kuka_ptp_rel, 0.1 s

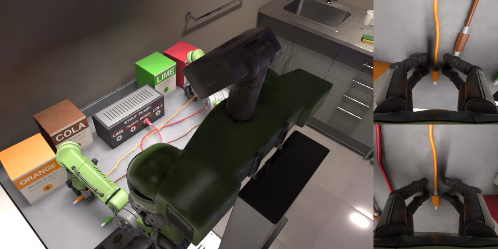R joints 31 35 26 40 136 124 100, 566 -496 15, 0 -2 -100, 100 10 0, 28, tips 18 -22 146, 18 22 146, -18 22 147, -18 -22 147. L joints 8 -16 65 62 122 144 122, 479 255 14, 0 2 -100, -99 -12 0, 28, tips 19 22 146, 18 -22 146, -18 -22 146, -18 22 146. Torso joints 698. Base. Camera -165 403 1025, 44 -52 -73, -73 -68 4

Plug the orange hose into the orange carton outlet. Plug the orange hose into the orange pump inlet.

R: GRIP(26.6)
R: SET_thumb({thumb_x 0.0, thumb_y 2.4, thumb_z -0.5})
R: SET_index({index_x 0.0, index_y -3.1, index_z 0.0})
R: SET_middle({middle_x 0.0, middle_y -3.1, middle_z -0.2})
R: SET_ring({ring_x 0.0, ring_y 3.4, ring_z -0.1})
L: GRIP(27.4)
L: SET_index({index_x 0.0, index_y 1.3, index_z 0.8})
L: SET_middle({middle_x 0.0, middle_y 2.4, middle_z -0.1})
L: SET_ring({ring_x 0.0, ring_y -2.0, ring_z 0.2})
